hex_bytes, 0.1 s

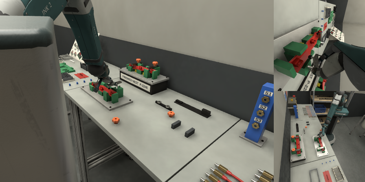R -115 357 872, 60 64 49, -64 1 77, 7, tips 15 31 124, 15 61 125, 7 45 62. Base. Camera 445, 1 42 91, 100 -3 0

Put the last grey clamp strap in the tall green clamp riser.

80980380F800800800FFF800800800800800800800800800800800800
